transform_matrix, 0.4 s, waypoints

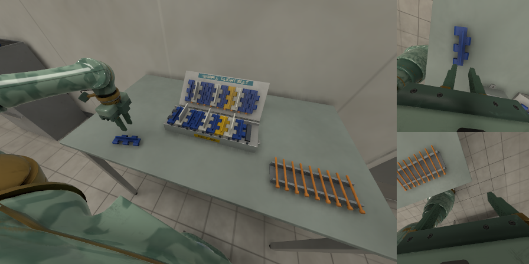R 382 -457 1100, 1 0 -100, 0 -100 0, 110. L 361 464 955, 1 0 -100, 98 22 1, 28. Base. Head 26 49. Camera 149 34 1339, 59 29 -75, 44 -90 0
right matrix: 1.000 -0.001 0.006 0.382 -0.001 -1.000 0.002 -0.457 0.006 -0.002 -1.000 1.100; gripper: 0.110
left matrix: -0.218 0.976 0.007 0.361 0.976 0.218 -0.002 0.464 -0.003 0.007 -1.000 0.955; gripper: 0.028
base: 0.000 0.000 0.000
head: 0.451 0.848

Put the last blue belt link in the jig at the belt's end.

right matrix: 1.000 -0.001 0.005 0.383 -0.001 -1.000 0.001 -0.458 0.005 -0.001 -1.000 1.100
left matrix: -0.330 0.944 0.007 0.345 0.944 0.330 -0.007 0.495 -0.009 0.005 -1.000 0.924
